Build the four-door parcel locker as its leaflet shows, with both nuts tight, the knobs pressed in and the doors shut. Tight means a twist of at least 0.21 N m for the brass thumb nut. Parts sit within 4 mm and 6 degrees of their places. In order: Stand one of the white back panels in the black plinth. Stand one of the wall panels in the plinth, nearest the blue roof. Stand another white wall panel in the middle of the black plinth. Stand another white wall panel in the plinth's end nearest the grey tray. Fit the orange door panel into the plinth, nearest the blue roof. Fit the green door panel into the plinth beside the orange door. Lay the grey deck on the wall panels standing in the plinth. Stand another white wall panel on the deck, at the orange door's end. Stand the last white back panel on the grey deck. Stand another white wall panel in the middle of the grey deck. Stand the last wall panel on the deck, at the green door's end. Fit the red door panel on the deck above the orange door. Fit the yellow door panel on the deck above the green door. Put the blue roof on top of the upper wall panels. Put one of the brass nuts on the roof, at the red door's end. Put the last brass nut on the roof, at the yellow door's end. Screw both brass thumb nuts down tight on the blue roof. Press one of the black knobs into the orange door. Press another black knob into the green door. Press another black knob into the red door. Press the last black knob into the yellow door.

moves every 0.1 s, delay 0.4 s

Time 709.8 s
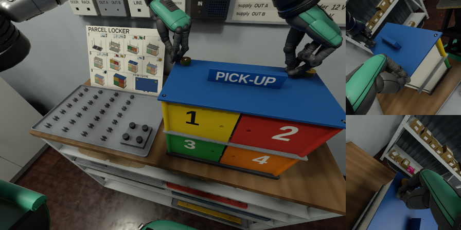C548 R569549329501600501597500476000t515551621i524547624m505549623r490543556l478542551e584490261 L498549351501600500421501562000t515447620i523452624m505454622r490457556l478458551e424516311 E515540

Rt502503497i500502499m500502499r500498502l501499502 Lt502499498i500499499m501497499r500501503l500501501
Rt501479503i501520502m501516501r500498506l500499503 Lt500523504i500481502m501479503r500501504l500501504
Rt500464505i500527502m502526503r500498509l500499505 L500500499t499533504i499471502m500474503r500502508l501502508
Rm501521503l500499504 Lt499532506i500476502m501474504r500501504
R502500500i499514500m501520503 Lt498524503i501485500m500473505
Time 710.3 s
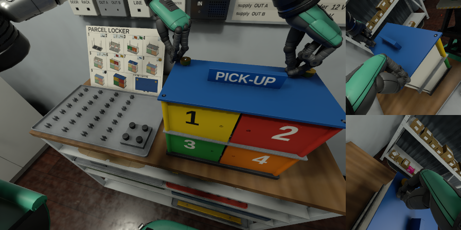C548 R569549329501600501597500476000t515551621i524547624m504549623r490543556l478542551e584490261 L498549351501600500421501562000t516447620i524452624m505453622r490457556l478458551e424516311 E515540

Ri499510500m502519503r500500502l500500502 Li499493498m500468504r500500502
Ri499509500m502519503l500500502 Li499498499m501466504l500501501
Ri499508500m503519502 Lm501463504
Ri499508500m503517502 Lm501468503r500500502
